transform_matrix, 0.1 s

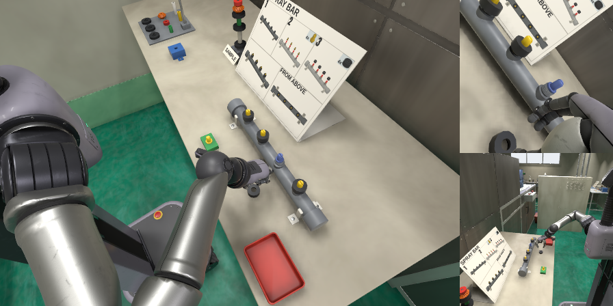R 402 -250 65, 1 0 -100, 100 -5 1, 34, tips 13 17 104, 20 64 105, 5 63 105, -8 34 55. Base. Camera 231 -478 629, 25 50 -83, 83 -55 -8
matrix: 0.053 0.999 0.006 0.402 0.999 -0.053 -0.003 -0.250 -0.002 0.006 -1.000 0.065; gripper: 0.034; thumb: 0.013 0.017 0.104; index: 0.020 0.064 0.105; middle: 0.005 0.063 0.105; ring: -0.008 0.034 0.055
base: 0.000 0.000 0.000

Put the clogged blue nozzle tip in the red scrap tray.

matrix: -0.069 0.996 0.055 0.415 0.997 0.070 -0.020 -0.248 -0.023 0.054 -0.998 0.115; gripper: 0.038; thumb: 0.013 0.014 0.104; middle: 0.006 0.064 0.105; ring: -0.008 0.034 0.056
